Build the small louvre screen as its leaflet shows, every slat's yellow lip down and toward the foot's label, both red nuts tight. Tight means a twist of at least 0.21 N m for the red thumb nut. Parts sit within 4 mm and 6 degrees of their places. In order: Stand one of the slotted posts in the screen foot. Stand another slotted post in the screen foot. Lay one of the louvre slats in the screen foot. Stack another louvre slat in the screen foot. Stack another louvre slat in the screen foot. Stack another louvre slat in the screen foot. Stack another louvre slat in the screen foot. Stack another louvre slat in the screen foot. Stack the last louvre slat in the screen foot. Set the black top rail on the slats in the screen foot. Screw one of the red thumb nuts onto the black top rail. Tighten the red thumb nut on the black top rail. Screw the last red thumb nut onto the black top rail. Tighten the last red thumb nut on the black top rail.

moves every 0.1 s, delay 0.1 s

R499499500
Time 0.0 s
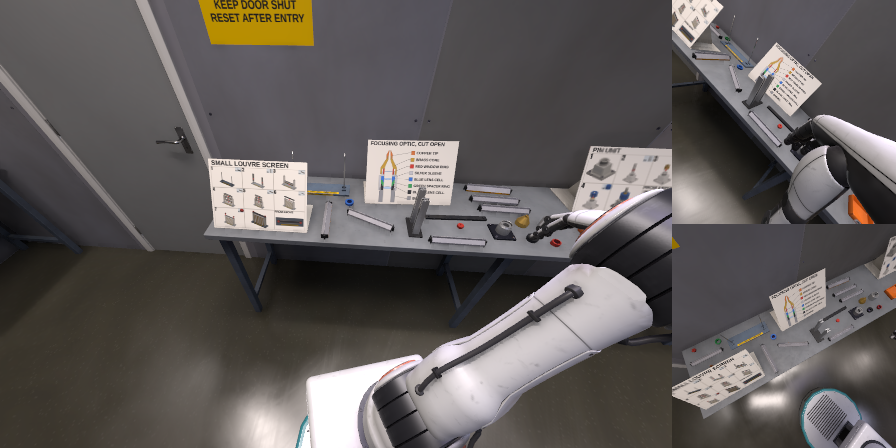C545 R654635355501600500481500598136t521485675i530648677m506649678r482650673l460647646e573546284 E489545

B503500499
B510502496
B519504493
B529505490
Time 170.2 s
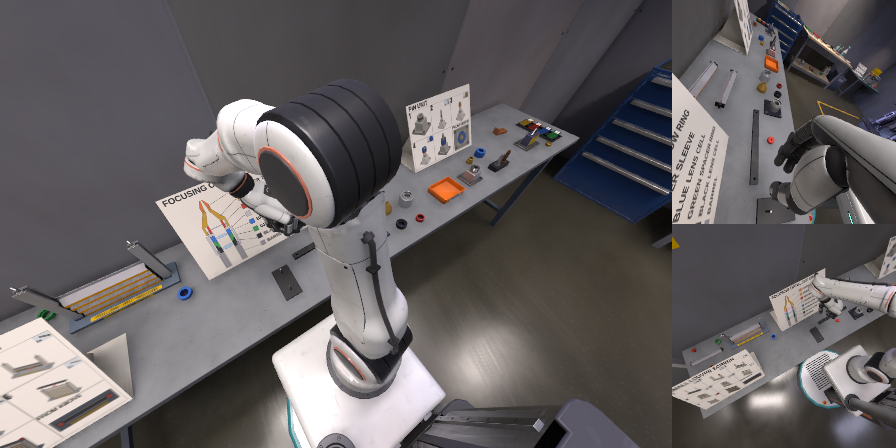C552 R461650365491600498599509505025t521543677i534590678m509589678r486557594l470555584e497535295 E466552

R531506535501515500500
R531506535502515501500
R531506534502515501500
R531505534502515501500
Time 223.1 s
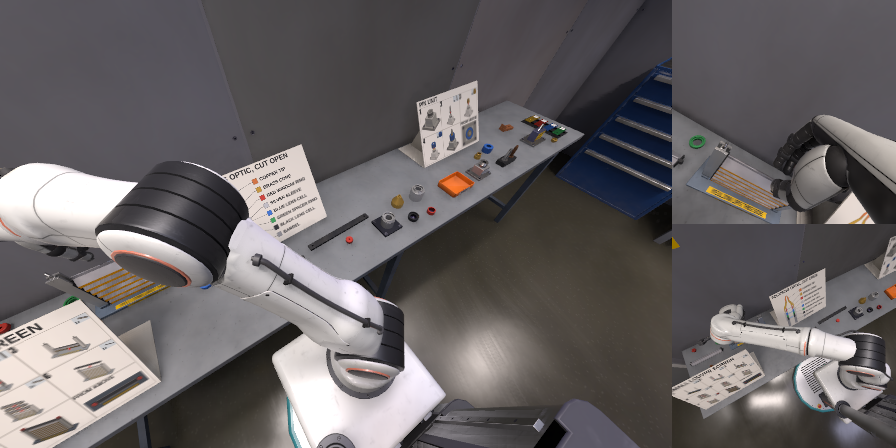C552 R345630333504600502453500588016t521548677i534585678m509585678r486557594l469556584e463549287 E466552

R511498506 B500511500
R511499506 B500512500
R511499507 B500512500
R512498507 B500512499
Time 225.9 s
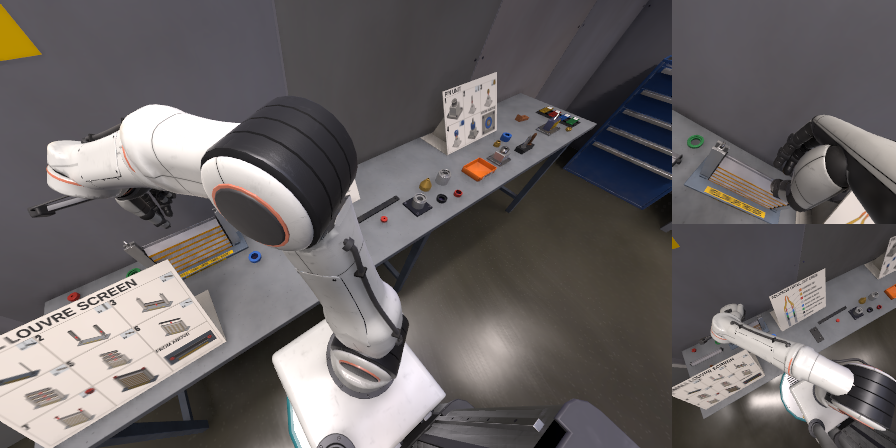C552 R381630358504600502453500588016t521548677i534585678m509585678r486557594l469556584e490536290 E466552

R516499509 B500517500
R517499510 B500518500
R516498510 B500518499
R515499510 B499517499
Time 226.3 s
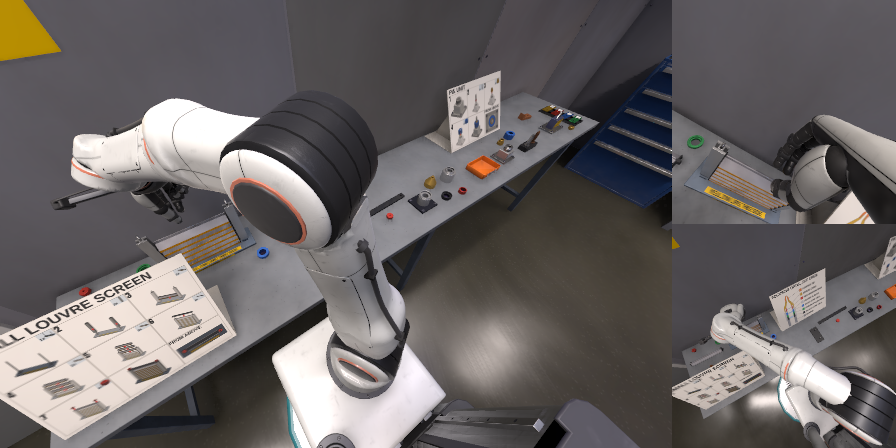C552 R387630362504600502453500588016t521548677i534585678m509585678r486557594l469556584e494535290 E466552

R516499510 B499517500
R516499509 B500518500
R516499510 B500518500
R515499510 B500517500
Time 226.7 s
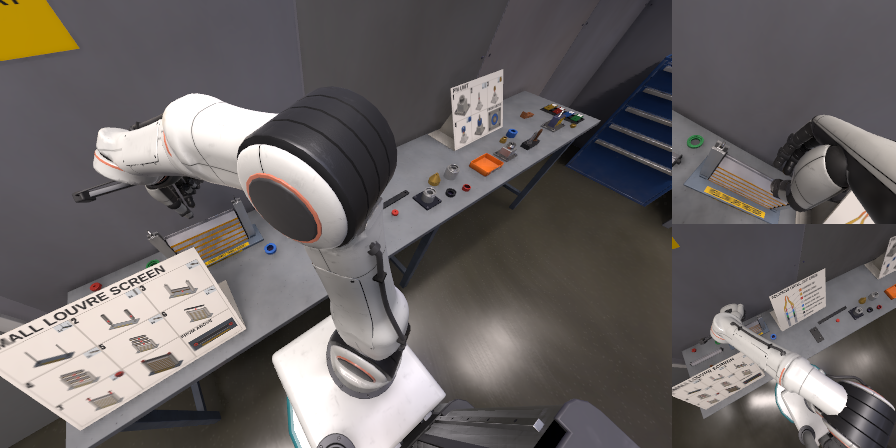C552 R395630367504600502453500588016t521548677i534585678m509585678r486557594l469556584e497534289 E466552

R516499510 B500517500
R516499510 B500517500
R516499510 B500518499
R515499509 B500518499
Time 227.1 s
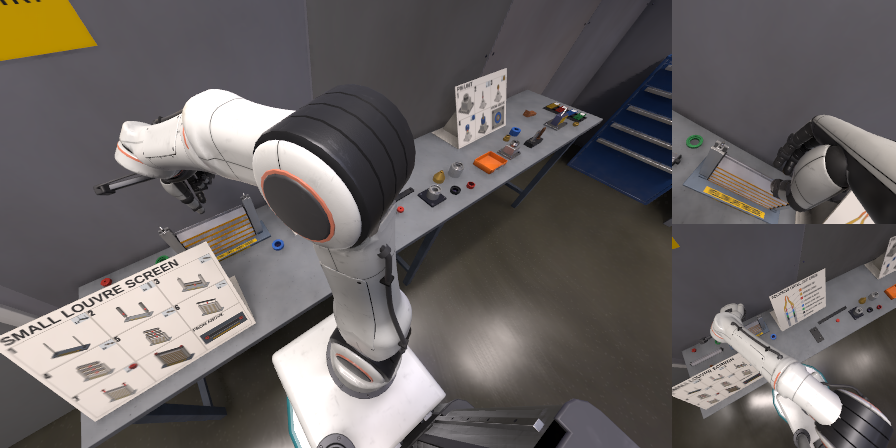C552 R401630372504600502453500588016t521548677i534585678m509585678r486557594l469556584e500533288 E466552

R516499510 B499518500
R516499510 B499518500
R516499510 B500518500
R515499509 B500517500
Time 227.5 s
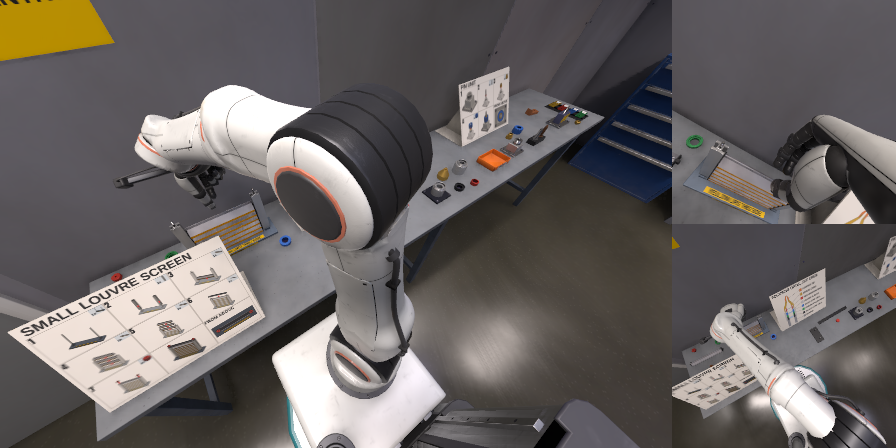C552 R407630377504600502453500588016t521548677i534585678m509585678r486557594l469556584e502533288 E466552

R516499509 B500517500
R516499509 B500517500
R515499510 B500517499
R515500510 B500517499
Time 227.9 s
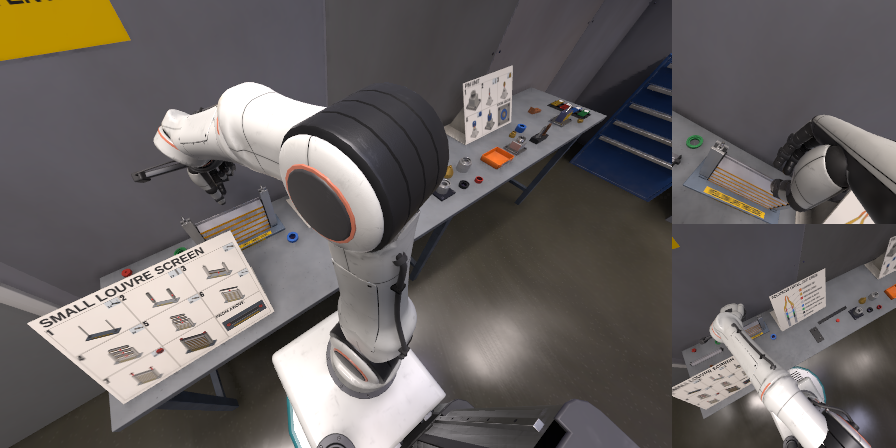C552 R414630381504600502453500588016t521548677i534585678m509585678r486557594l469556584e505532287 E466552

R515499509 B500517500
R514499509 B500517500
R515499509 B499517500
R515499509 B499516500
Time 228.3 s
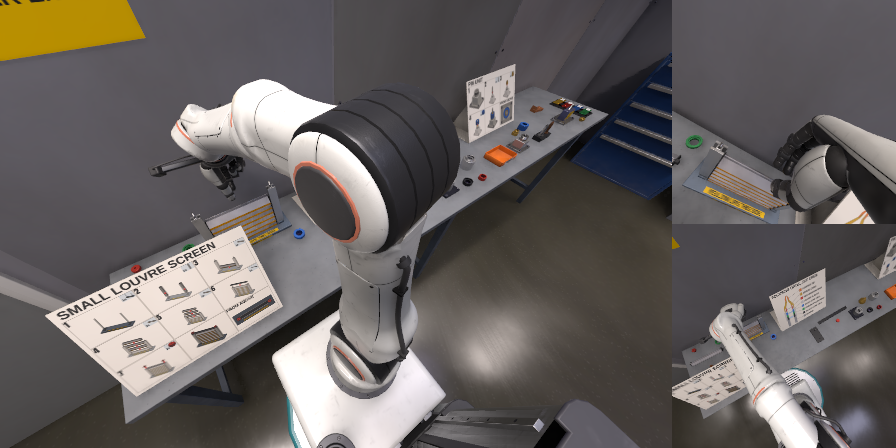C552 R419630384504600502453500588016t521548677i534585678m509585678r486557594l469556584e507532288 E466552

R515498509 B500516500
R514499509 B500516500
R514500509 B500516499
R514500508 B500516499
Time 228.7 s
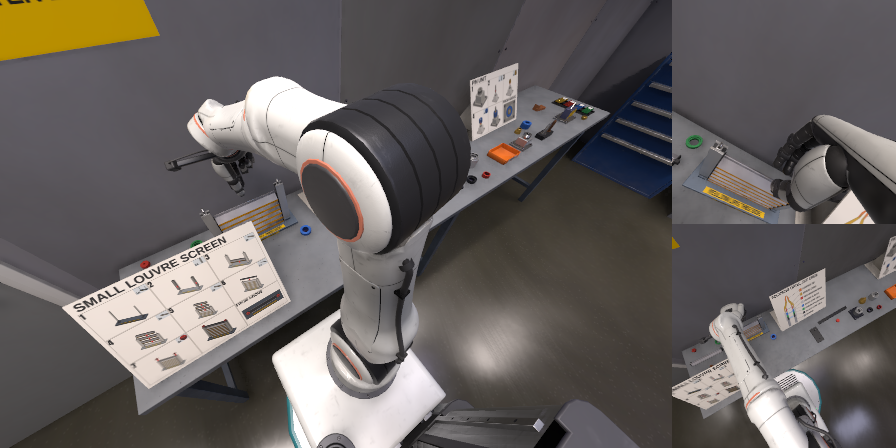C552 R425630389504600502453500588016t521548677i534585678m509585678r486557594l469556584e508532287 E466552

R514499508 B500516500
R514499508 B500515500
R513499508 B500515500
R513500509 B500515500
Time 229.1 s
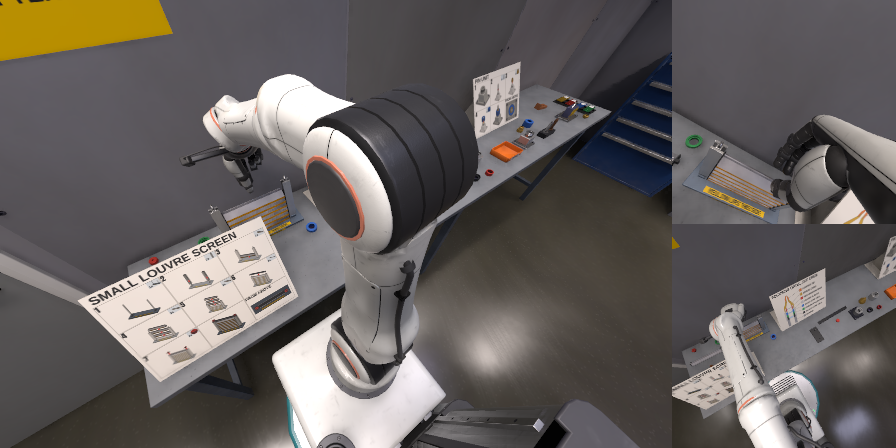C552 R431630392504600502453500588016t521548677i534585678m509585678r486557594l469556584e509532287 E466552

R513499509 B500515500
R513499508 B500514500
R514499508 B500515500
R512499507 B499514500
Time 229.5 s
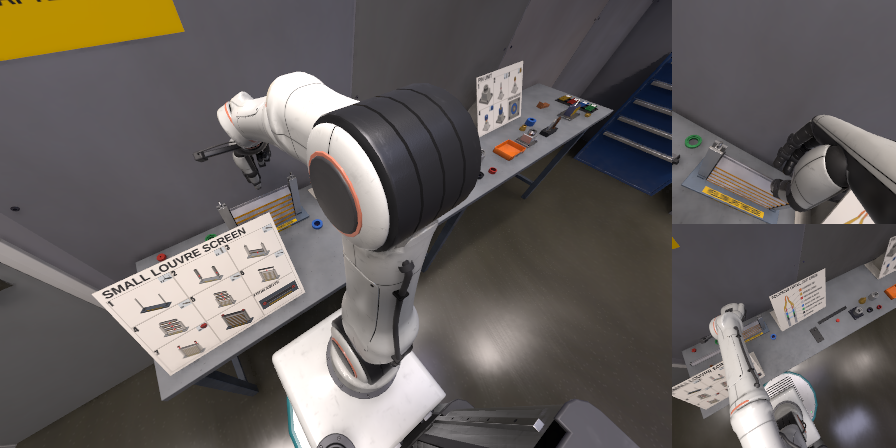C552 R436630396504600502453500588016t521548677i534585678m509585678r486557594l469556584e509532287 E466552

R511499507 B499514499
R513499507 B500514499
R512500507 B500513500
R511500507 B500513500
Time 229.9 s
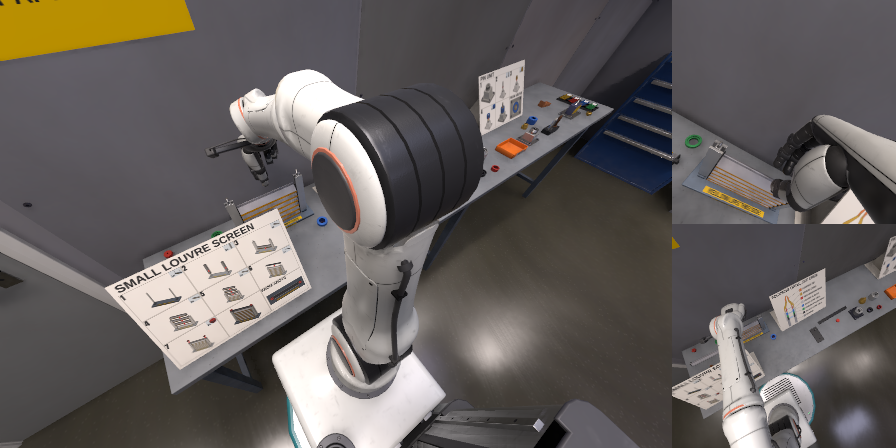C552 R441630400504600502453500588016t521548677i534585678m509585678r486557594l469556584e510532288 E466552

R511499507 B500513500
R511499507 B500512500
R512499507 B500512500
R511499506 B500512500
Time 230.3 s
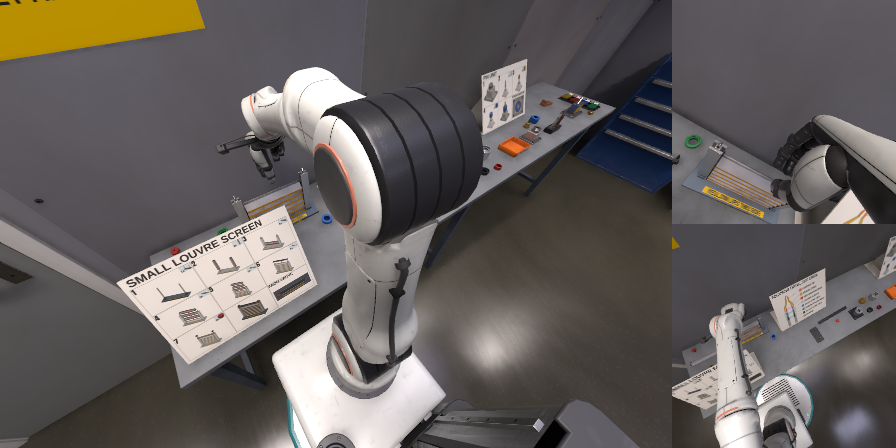C552 R446630403504600502453500588016t521548677i534585678m509585678r486557594l469556584e510532288 E466552

R510500506 B500512500
R509500505 B500511500
R510499506 B500511500
R510499505 B500510500
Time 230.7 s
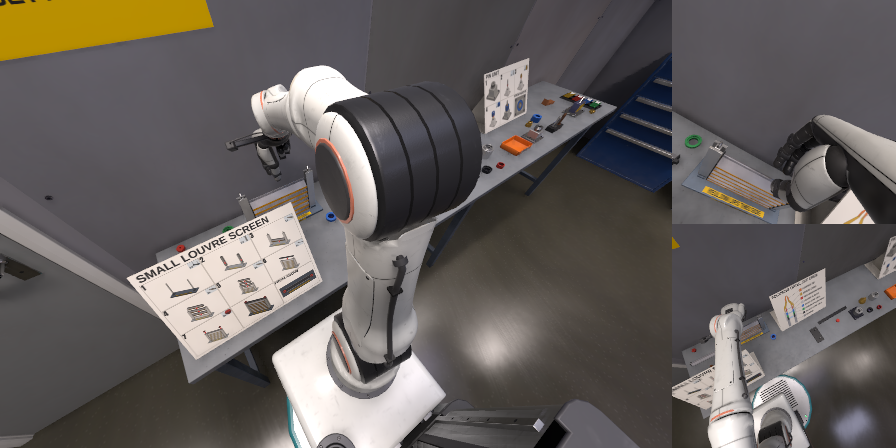C552 R450630406504600502453500588016t521548677i534585678m509585678r486557594l469556584e510532289 E466552

R509499505 B500510499
R509499505 B500510499
R508499505 B500510500
R509499505 B499509500
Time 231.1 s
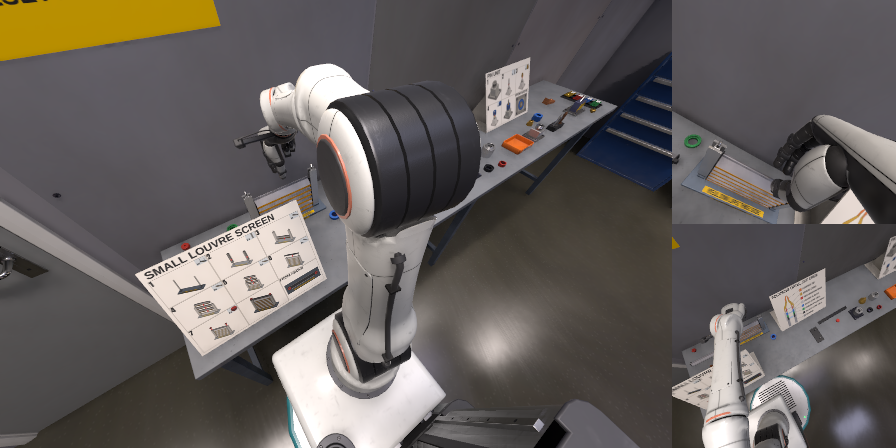C552 R453630408504600502453500588016t521548677i534585678m509585678r486557594l469556584e510532290 E466552

R508499504 B499509500
R508499504 B500508500
R507499504 B500508500
R507500504 B500508500
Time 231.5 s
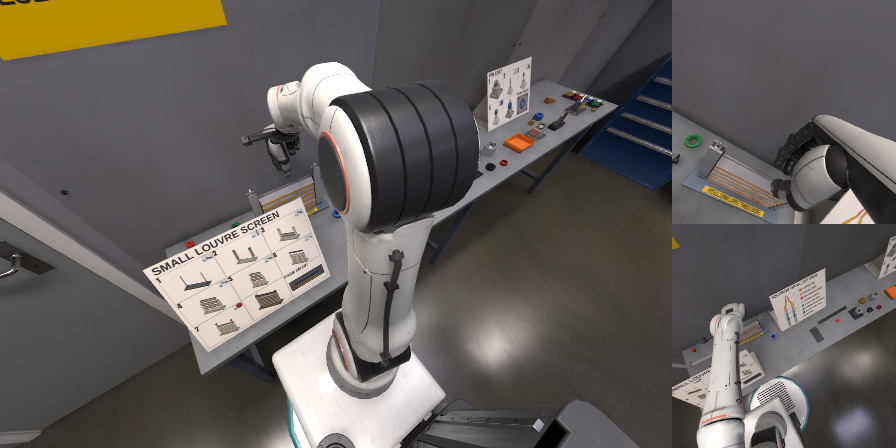C552 R457630411504600502453500588016t521548677i534585678m509585678r486557594l469556584e510532291 E466552

R506500503 B500508500
R506500504 B500507500
R506499503 B500506500
R507499503 B500506500
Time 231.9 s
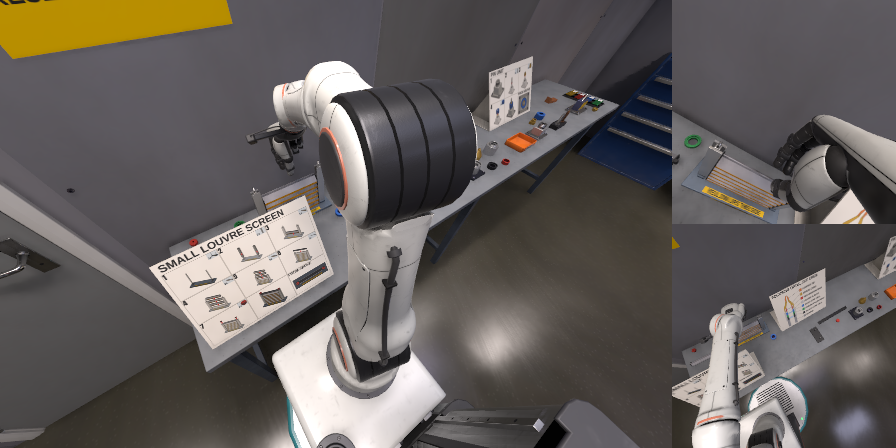C552 R460630413505600502453500588016t521548677i534585678m509585678r486557594l469556584e510533292 E466552

R506499503 B500506500
R504500502 B500506500
R504499502 B500505500
R505499502 B500504500
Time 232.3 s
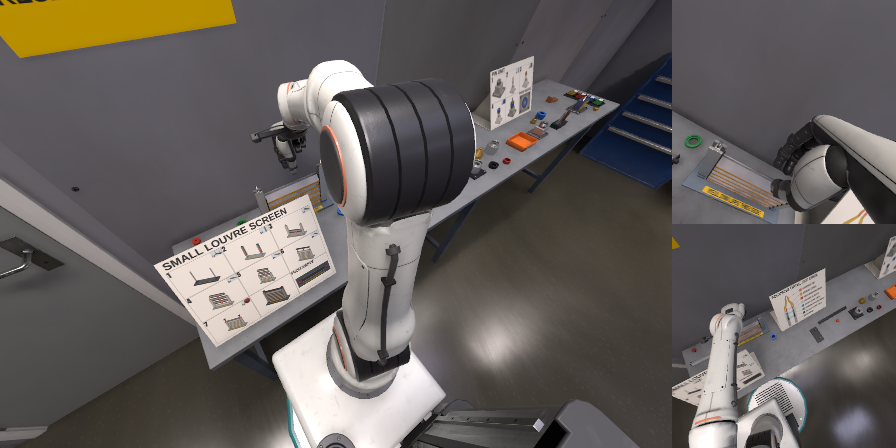C552 R461630414504600502453500588016t521548677i534585678m509585678r486557594l469556584e510533292 E466552

R505499502 B500504500
R503499501 B500504500
R502499501 B500503500
R503499501 B500503500
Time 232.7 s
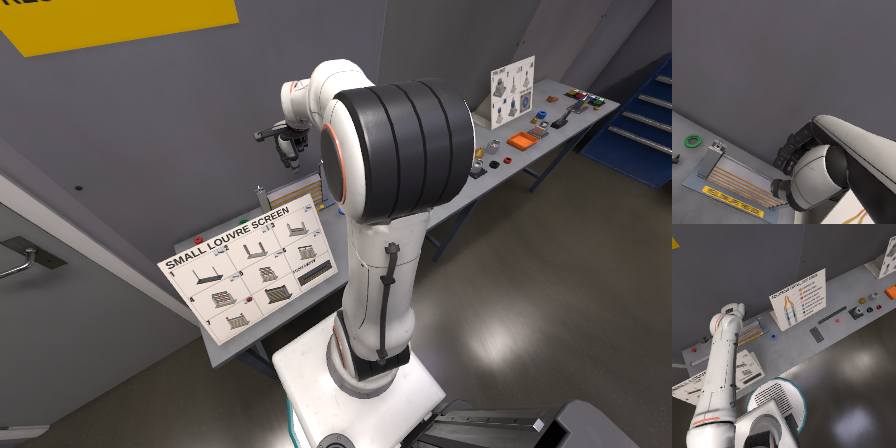C552 R463630415504600502453500588016t521548677i534585678m509585678r486557594l469556584e510533293 E466552

R504499501
R502499500 B500502500
hold
R501500500 B500502500
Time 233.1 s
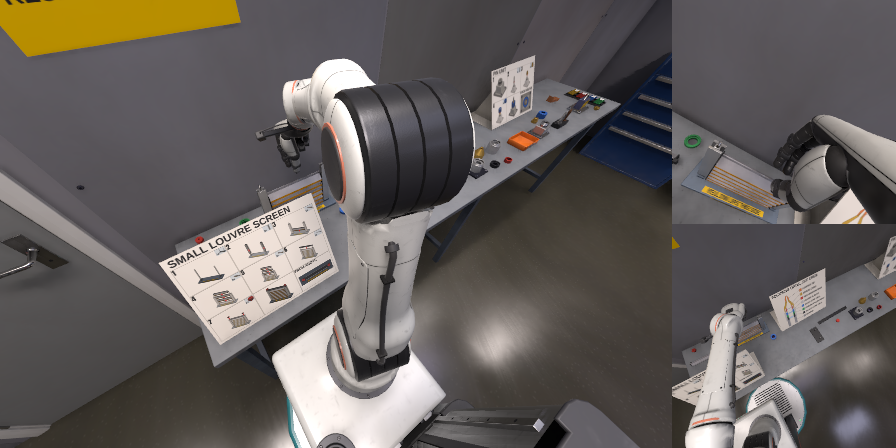C552 R463630415504600502453500588016t521548677i534585678m509585678r486557594l469556584e510533293 E466552

hold
R501499500
hold
hold
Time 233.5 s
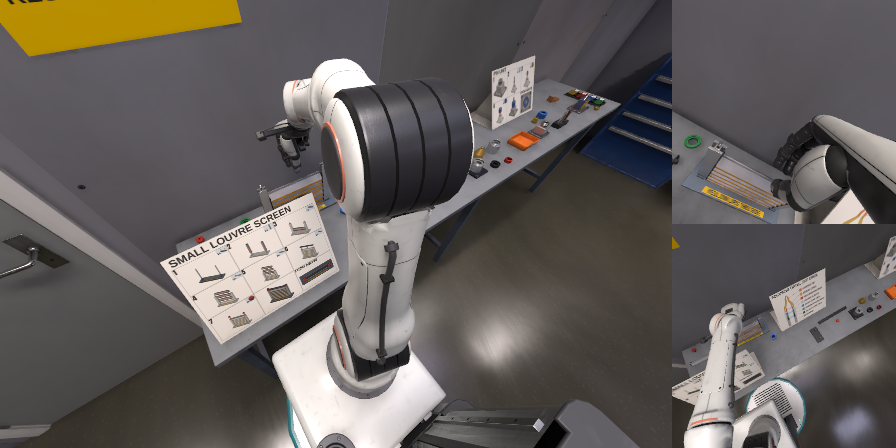C552 R464630416504600502453500588016t521548677i534585678m509585678r486557594l469556584e510533293 E466552

hold
R499499498500502500500
R498498497500504500500
R495497494499507501500
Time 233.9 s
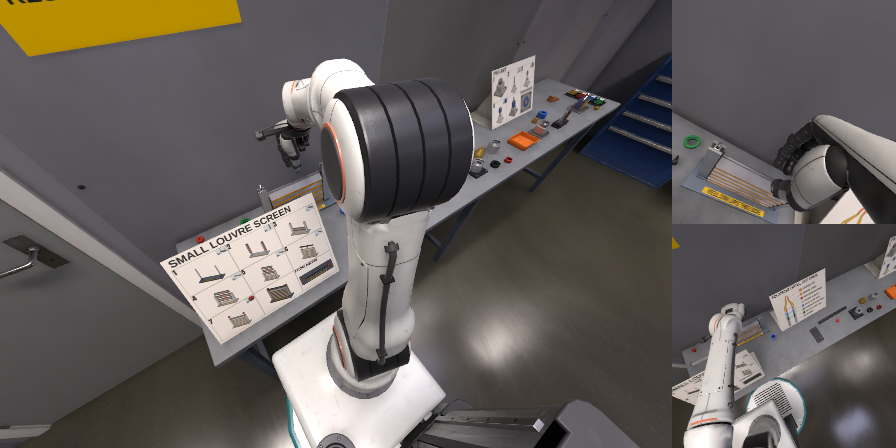C552 R463630415505600502456500590016t521548677i534585678m509585678r486557594l469556584e510533293 E466552

R492497492499511501500
R489497490498514500500
R486497488498517500500
R486495489498518500500
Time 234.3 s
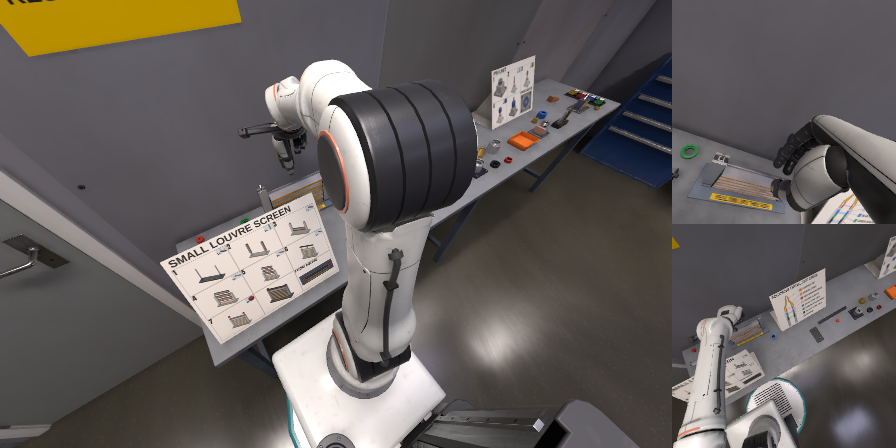C552 R459629411503600499476502597016t521548677i534585678m509585678r486557594l469556584e509532290 E466552

R487494489498518500500
R487494489498518500500
R486495488498518500500
R486496488498517500500
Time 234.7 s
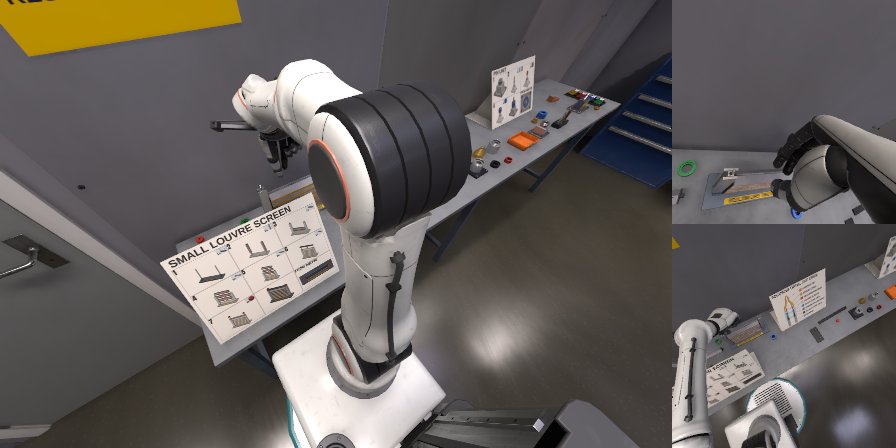C552 R454626406501600496501504600016t521548677i534585678m509585678r486557594l469556584e508532290 E466552

R485496488498518501500
R486496489497518501500
R487497489497518501500
R487499488497518501500
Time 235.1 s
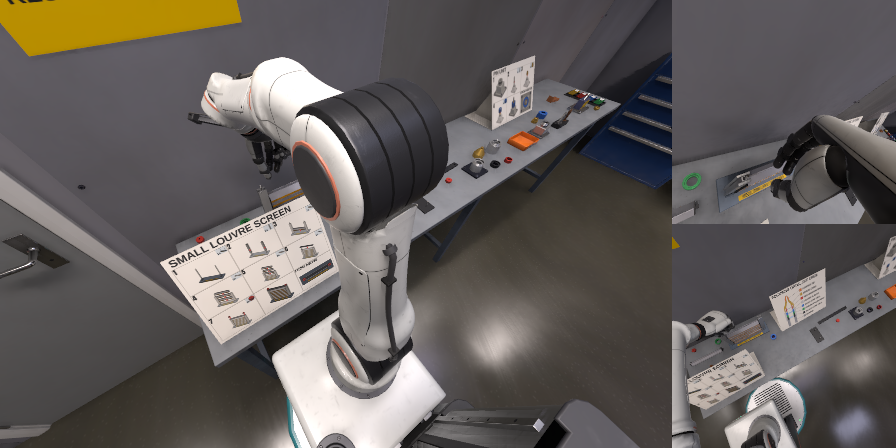C552 R447625401497600493532508595016t521548677i534585678m509585678r486557594l469556584e504533292 E466552

R486501488497517501500
R486502488497517501500
R487503488497518501500
R488503488498518502500
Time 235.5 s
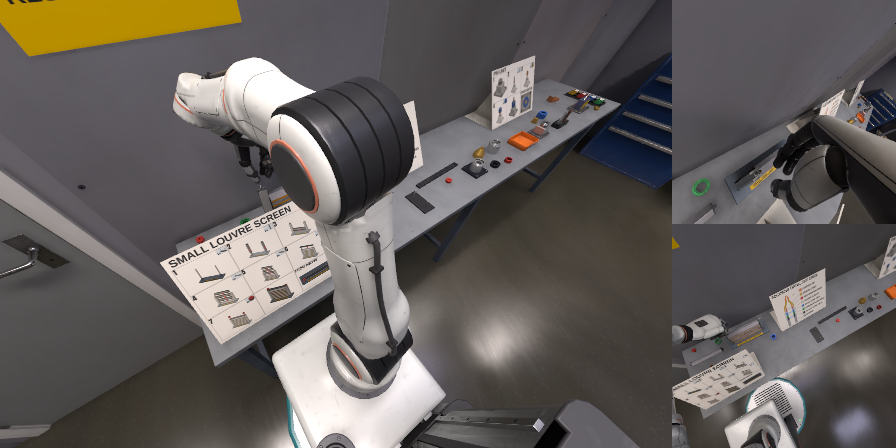C552 R441625396493599492553511584016t521548677i534585678m509585678r486557594l469556584e500534295 E466552

R488503487498518502500
R488503486498517502500
R487504486497518502500
R488504487497518502500
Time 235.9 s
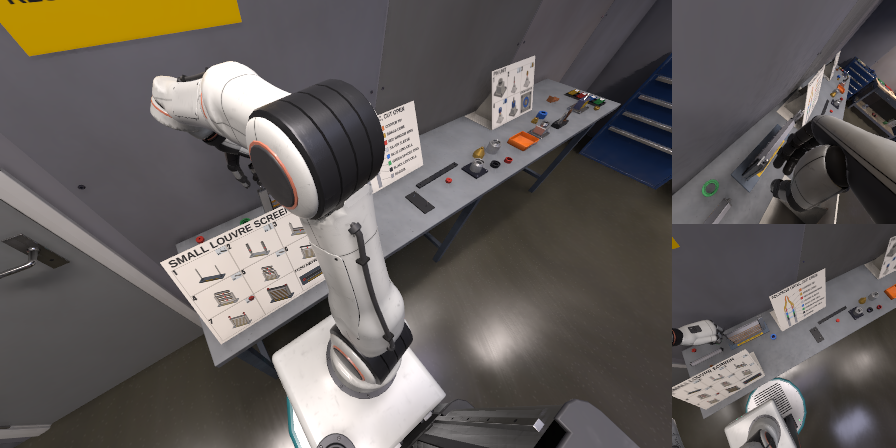C552 R435627390487599493576515563016t521548677i534585678m509585678r486557594l469556584e493537299 E466552

R488504488497518502500
R488504488498517502500
R488504489498517502500
R488503488497517503500
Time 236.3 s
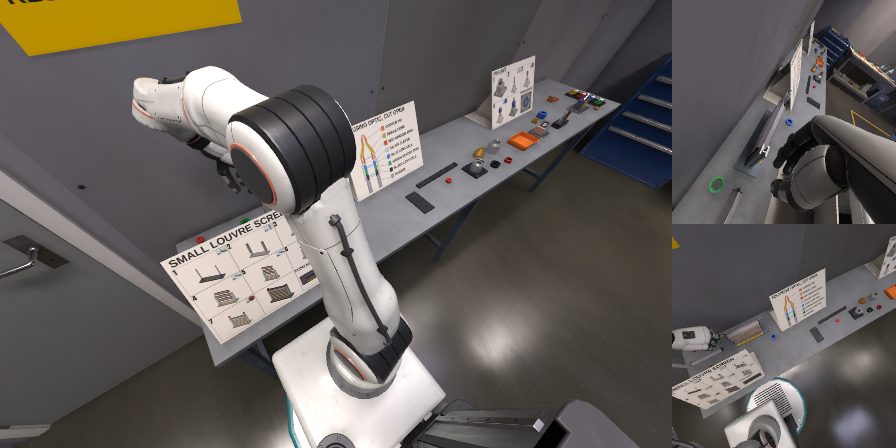C552 R429628385483598495589518543016t521548677i534585678m509585678r486557594l469556584e489539302 E466552

R488504487497518503500
R488504487498518502500
R488503488498518502500
R487504488498518502500
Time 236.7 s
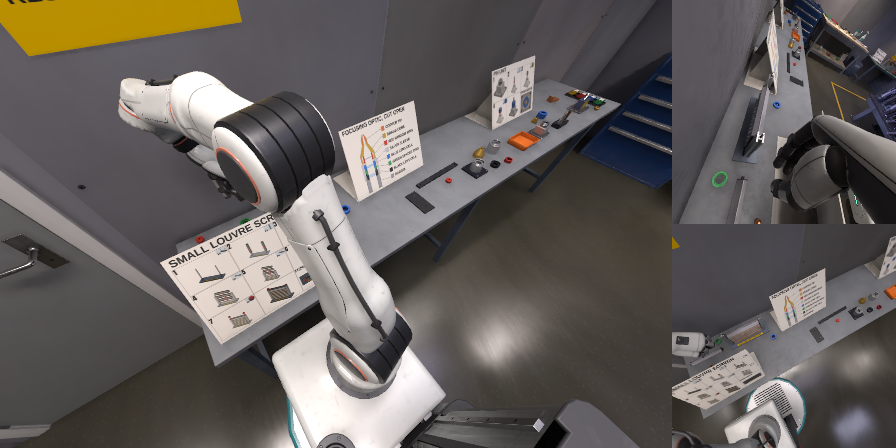C552 R423630379479598498596521516016t521548677i534585678m509585678r486557594l469556584e483541305 E466552

R488507489499518502500
R489511490499518502500
R490514491499517502500
R490516493500517502500
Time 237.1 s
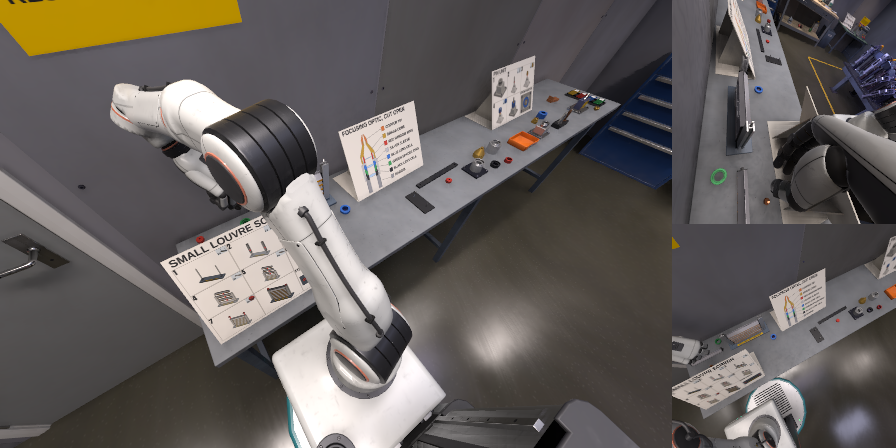C552 R416635374476597504596524484016t521548677i534585678m509585678r486557594l469556584e477546309 E466552

R489516493500517502500
R489515492500518502500
R489515492500518502500
R489515492500517502500
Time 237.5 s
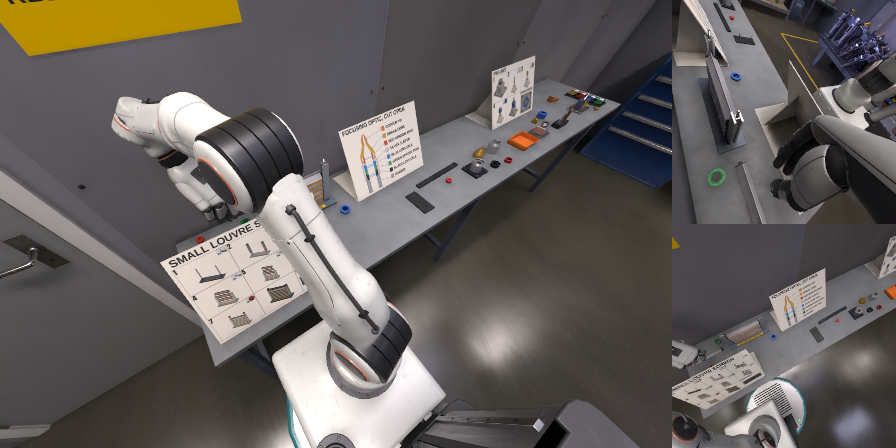C552 R411643371477597511587526458016t521548677i534585678m509585678r486557594l469556584e473549311 E466552

R489516492500517502500
R489517492500518502500
R488518493500517502500
R490519494500514502500
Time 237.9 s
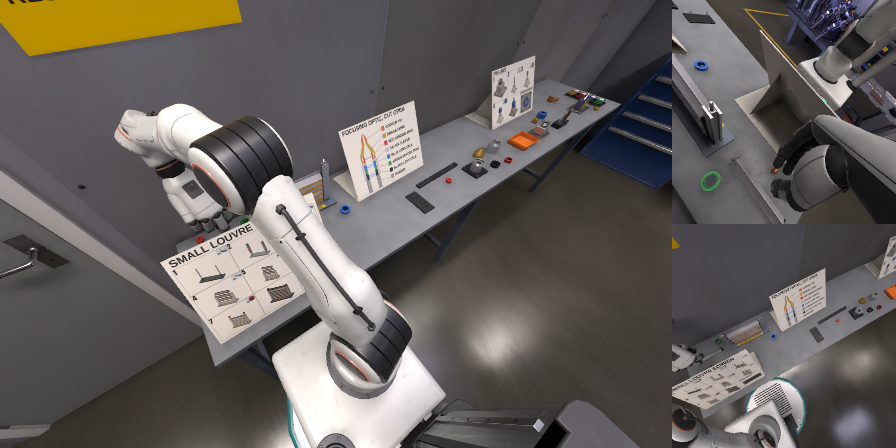C552 R405651368480596518572527436016t521548677i534585678m509585678r486557594l469556584e469553314 E466552

R492520497500512502500
R493522500500510501500
R493523502499508501500
R494523502499506501500
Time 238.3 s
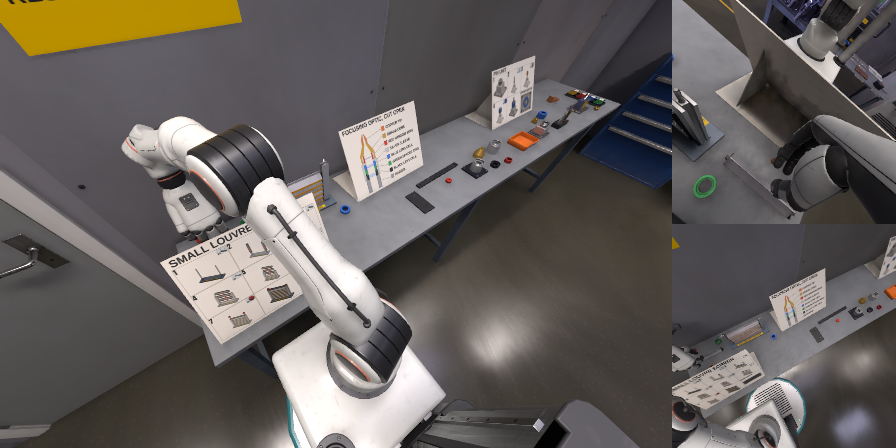C552 R401660368483596521562527426016t521548677i534585678m509585678r486557594l469556584e466557316 E466552

R495523503500505501500
R496522502500504501500
R496520502500503501500
R498518502500502501500
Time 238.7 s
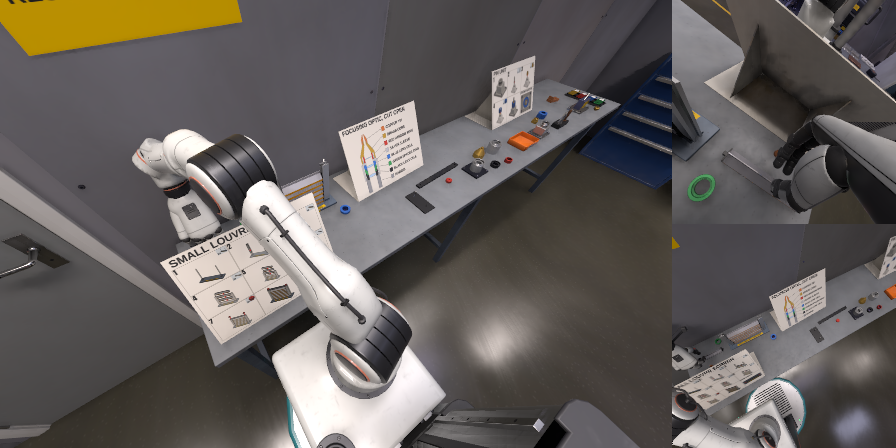C552 R398670369485597521555526421016t521548677i534585678m509585678r486557594l469556584e462562320 E466552

R500516502
R501513501
R501511501
R501507500
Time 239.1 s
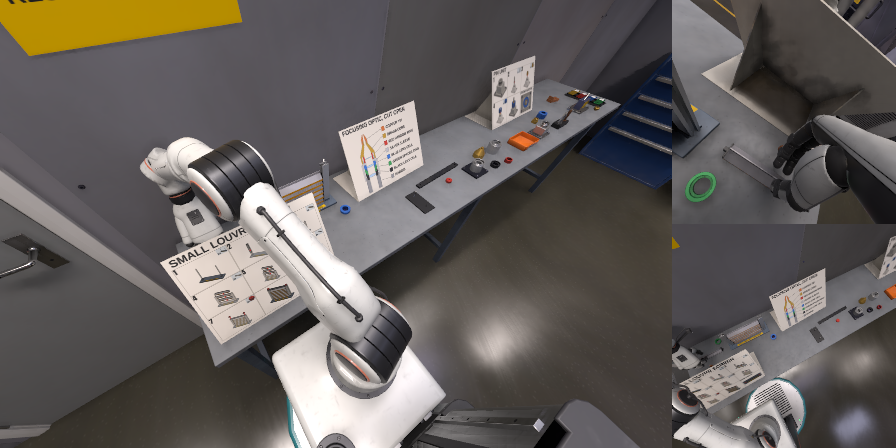C552 R397678369485596522554526420016t521548677i534585678m509585678r486557594l469556584e459567322 E466552

R501503500
R501500500
hold
R501499499
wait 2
R501499500
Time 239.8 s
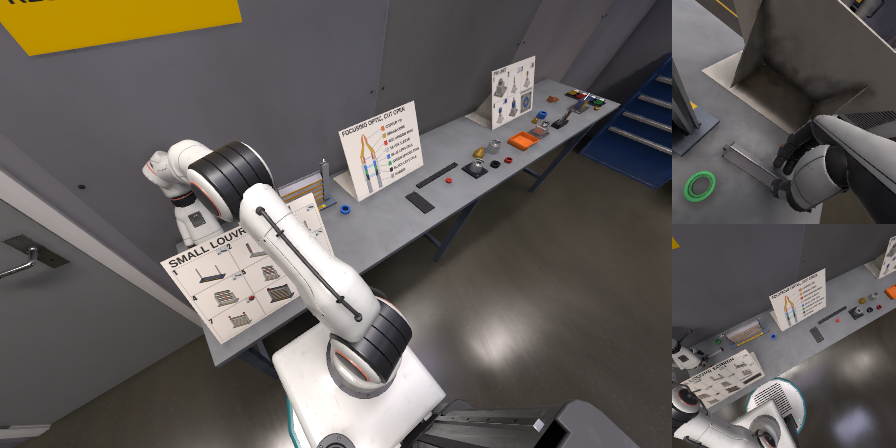C552 R397679369485596522554527420016t521548677i534585678m509585678r486557594l469556584e459567322 E466552

hold
R501500500
R502501500
R502503500499500500500
R501505500499500499500
R501507500499500499500
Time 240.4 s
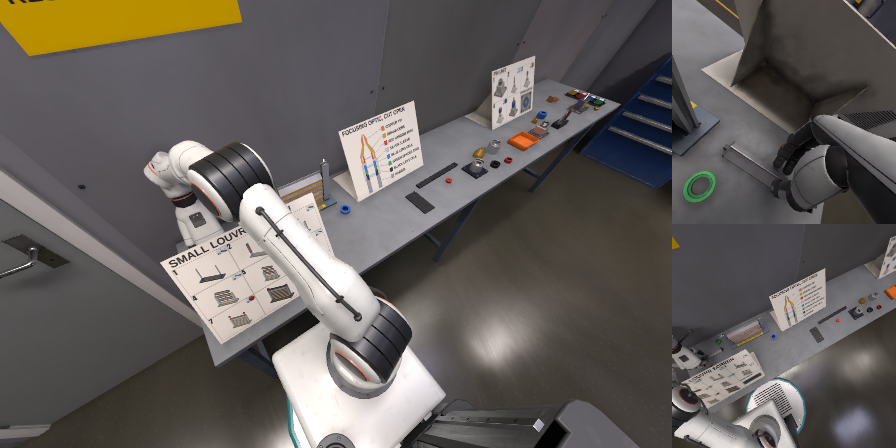C552 R397681370485597521554525420016t521548677i534585678m509585678r486557594l469556584e458568323 E466552

R501508500
R501507500499500500500
R502505500
R502504500499500500500
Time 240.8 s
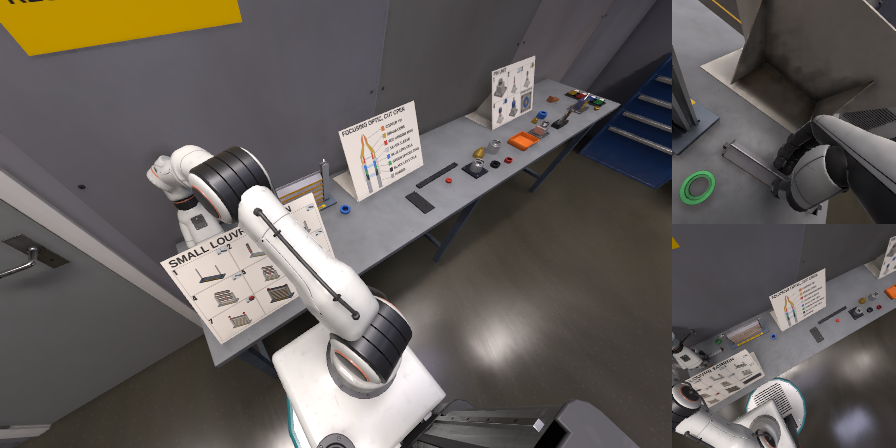C552 R397684370486597519555524420016t521548677i534585678m509585678r486557594l469556584e457571324 E466552

R502502500
R502501500
hold
hold
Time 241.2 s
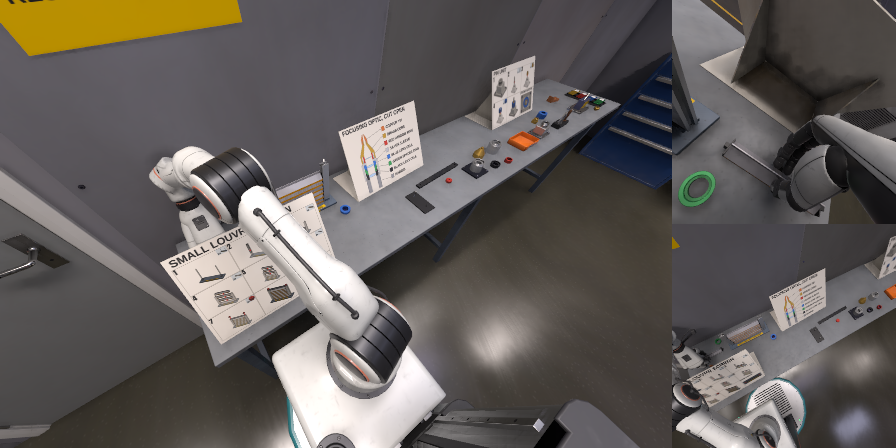C552 R398685370486597519555523419016t521548677i534585678m509585678r486557594l469556584e457571324 E466552

hold
Rt500506500i500495500m500496500
hold
Rt500506500i500494500m500495500
Rt500505500i500494500m500495500
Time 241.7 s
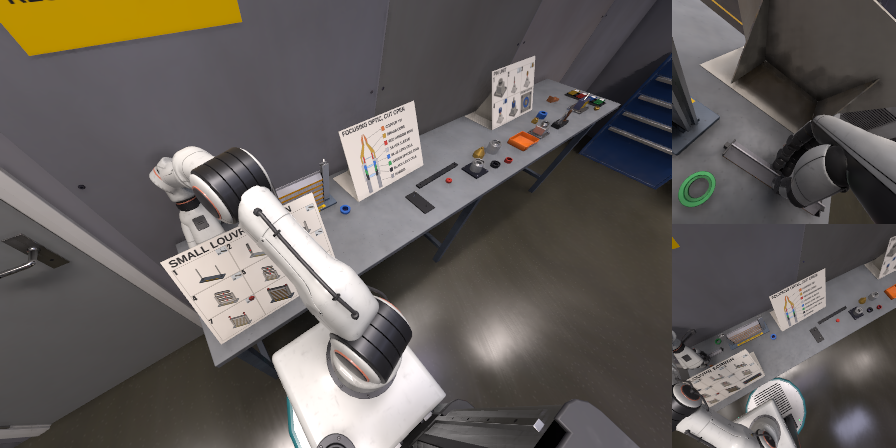C552 R398685370486597519555523419007t521553677i534580678m509581678r486557594l469556584e457571324 E466552

Rt500500499i500494500m499500500
Rt500505498i499498499m499498499
Rt501509497i499499498m500497498r500501497l501500498
Ri499499499m500497499r500501496l501500497
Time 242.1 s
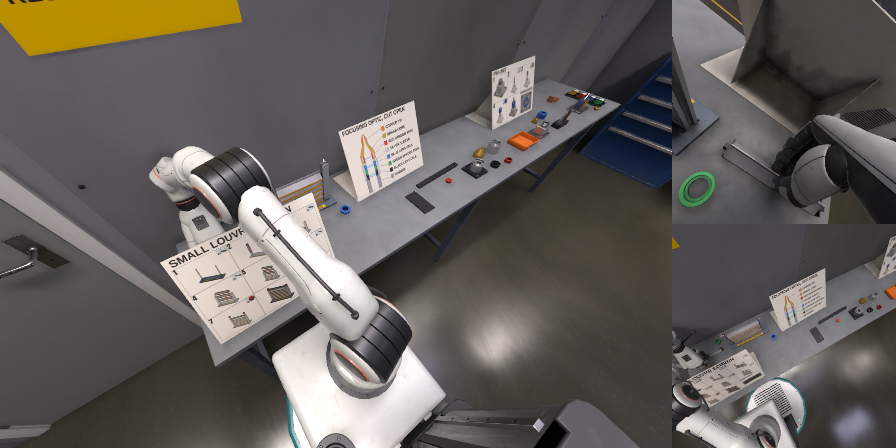C552 R398685370486597519555523419004t521553677i534576678m509580678r486557594l469556584e457571324 E466552

Rt501507498r500500496l501501497
Rr500500497l500501498
hold
hold
